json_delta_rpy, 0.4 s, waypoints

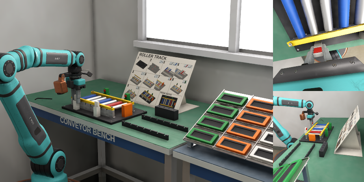R 276 154 883, 0 0 -100, 29 -96 0, 25. Base. Camera -496 -1936 1508, 46 85 -25, 88 -48 -1

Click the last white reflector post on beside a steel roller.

{"arm": {"position": {"x": 0.2, "y": 0.3, "z": -9.6}, "rotation": {"roll": 0.0, "pitch": -0.1, "yaw": 0.0}, "grip": 0.00}}
